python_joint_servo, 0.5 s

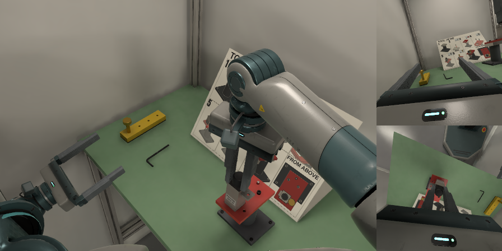R joints 98 58 -83 127 -79 98 71, 469 -281 224, 0 0 -100, 0 100 0, 25. L joints -35 2 -17 132 -37 6 24, 422 87 98, 93 -28 23, -27 -96 -10, 128. Torso joints 717. Base. Camera 58 -461 788, 58 44 -69, 60 -80 0
right.servo_j([1.702, 1.005, -1.449, 2.217, -1.375, 1.709, 1.232])
right.gripper.move(0.025)
left.servo_j([-0.603, 0.036, -0.293, 2.311, -0.648, 0.101, 0.423])
left.gripper.move(0.128)
torso.move(0.717)
base.move(0.000, 0.000, 0.000)

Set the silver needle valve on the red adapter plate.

right.servo_j([1.661, 1.002, -1.486, 2.235, -1.425, 1.676, 1.244])
right.gripper.move(0.015)
left.servo_j([-0.604, 0.034, -0.290, 2.307, -0.648, 0.107, 0.422])
torso.move(0.719)
